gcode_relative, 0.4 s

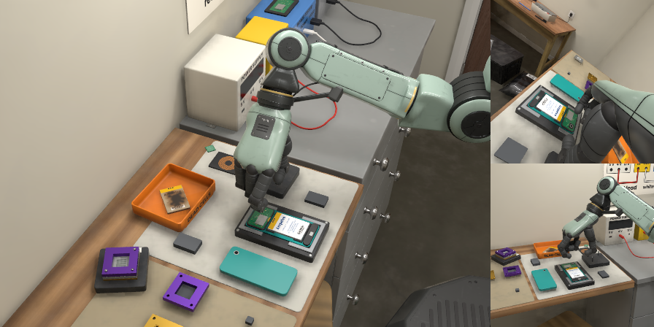R 592 129 49, -4 1 -100, 26 96 0, 30, tips 22 23 129, 22 90 130, 8 53 90, -13 49 79. Base. Camera 495 897 835, 13 -73 -68, -98 -18 0

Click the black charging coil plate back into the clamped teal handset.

G91 G1 X63.6 Y-69.7 Z-0.9 A-0.3 B-1.4 C0.1 S30.1
